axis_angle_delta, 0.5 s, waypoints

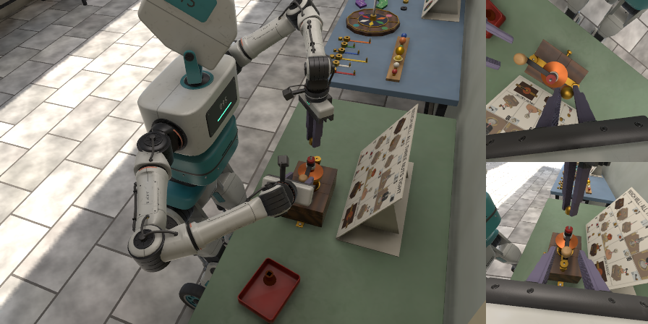R 431 -107 233, -1 82 -57, 100 1 0, 50. L 422 52 248, -1 1 -100, -69 72 1, 27. Base. Camera 650 -856 1093, -33 62 -71, 92 39 -8

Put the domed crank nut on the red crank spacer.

right position: 0.0 0.0 0.0; rotation: -0.99 0.10 -0.08 0.1
left position: 1.0 -3.8 2.2; rotation: -0.01 -0.02 1.00 23.8; gripper: 1.5
base: 0.0 0.0 0.0
